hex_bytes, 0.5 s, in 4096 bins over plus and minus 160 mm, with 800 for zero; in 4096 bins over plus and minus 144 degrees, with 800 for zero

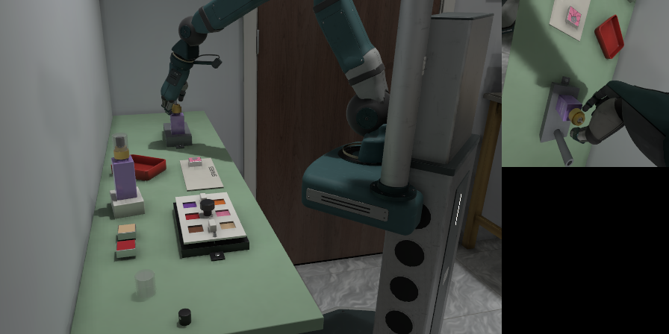R -222 301 1284, -12 69 72, -52 57 -64, 24, tips 15 19 124, 15 74 125, 6 43 74. Camera 1218, 0 36 93, 100 0 0

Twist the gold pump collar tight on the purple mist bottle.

82582883F80081C7FFD748018668007F87D0801800800800
